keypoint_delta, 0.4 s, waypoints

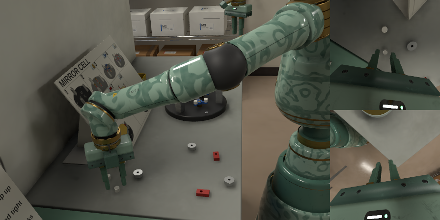R 293 429 1481, 0 100 0, -71 0 71, 22. L -173 557 662, 0 100 0, 96 0 28, 31. Base. Camera 587, -4 48 88, 100 8 0

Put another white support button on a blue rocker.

R500500500 L501516500498501502498500502 B500500500
